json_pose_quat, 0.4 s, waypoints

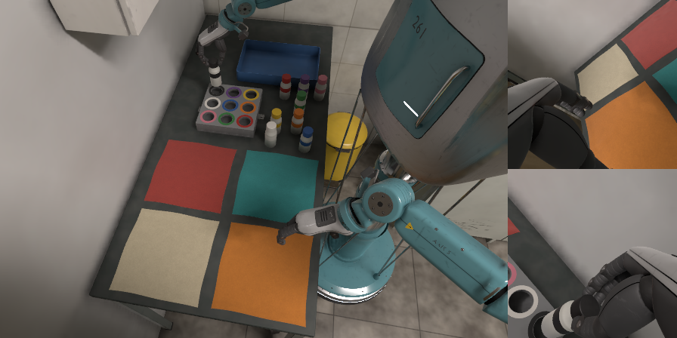R 454 -489 174, 0 1 -100, 98 -19 0, 25, tips 15 27 124, 21 67 125, 4 67 125. L 334 170 203, 0 0 -100, -98 19 0, 96, tips 15 12 123, 21 -106 124, 4 -106 125. Base. Camera 506 400 885, -11 -53 -84, -98 21 0
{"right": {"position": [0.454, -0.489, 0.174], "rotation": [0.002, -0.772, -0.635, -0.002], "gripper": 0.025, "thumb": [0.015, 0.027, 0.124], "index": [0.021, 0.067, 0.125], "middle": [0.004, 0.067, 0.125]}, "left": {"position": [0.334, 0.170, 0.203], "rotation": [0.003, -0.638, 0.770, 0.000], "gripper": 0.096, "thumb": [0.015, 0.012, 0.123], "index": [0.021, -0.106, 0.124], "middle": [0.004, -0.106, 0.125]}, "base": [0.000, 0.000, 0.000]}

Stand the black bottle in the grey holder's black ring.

{"right": {"position": [0.454, -0.489, 0.150], "rotation": [0.000, -0.772, -0.635, -0.003], "gripper": 0.010, "thumb": [0.016, 0.040, 0.121], "index": [0.020, 0.058, 0.123], "middle": [0.005, 0.062, 0.124]}}
